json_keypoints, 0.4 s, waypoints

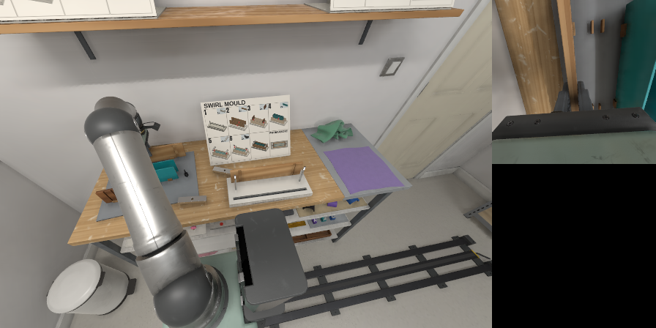R 275 -609 931, 0 -1 -100, -10 100 -1, 12. Base. Head -100 48. Camera -81 72 1526, -12 -66 -74, -98 17 0
{"arm": {"points": [274.8, -608.1, 1050.6, 276.4, -624.6, 930.6, 273.3, -593.0, 930.5]}, "base": [0.0, 0.0, 0.000], "head": [-1.745, 0.838]}

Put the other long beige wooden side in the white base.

{"arm": {"points": [275.0, -608.0, 1061.6, 275.8, -618.5, 941.6, 273.9, -598.6, 941.5]}, "base": [-0.2, 0.1, 0.000]}
